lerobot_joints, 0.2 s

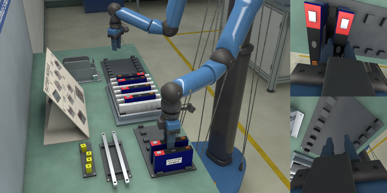R joints 48 5 106 0 -111 18, 334 -498 118, 0 0 -100, -92 -40 0, 28. L joints 12 27 68 0 -95 -32, 588 322 82, 0 0 -100, -35 -94 0, 26. Torso joints 831. Base. Camera 1218 1067 895, -48 -70 -53, -82 57 0
{"right_j1.pos": 48.1, "right_j2.pos": 5.2, "right_j3.pos": 105.5, "right_j4.pos": -0.1, "right_j5.pos": -110.8, "right_j6.pos": 18.4, "right_grip.pos": 30, "left_j1.pos": 11.8, "left_j2.pos": 27.3, "left_j3.pos": 67.5, "left_j4.pos": 0.1, "left_j5.pos": -95.0, "left_j6.pos": -32.3, "left_grip.pos": 28, "t1.pos": 831.4, "forward.pos": 0.0, "left.pos": 0.0, "turn_left.pos": 0.0}

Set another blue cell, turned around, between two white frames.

{"right_j1.pos": 48.5, "right_j2.pos": 5.2, "right_j3.pos": 105.5, "right_j4.pos": 0.0, "right_j5.pos": -110.7, "right_j6.pos": 18.1, "right_grip.pos": 30, "left_j1.pos": 9.9, "left_j2.pos": 25.8, "left_j3.pos": 75.3, "left_j4.pos": 0.0, "left_j5.pos": -101.2, "left_j6.pos": -37.5, "left_grip.pos": 16, "t1.pos": 831.9, "forward.pos": 0.0, "left.pos": 0.0, "turn_left.pos": 0.0}
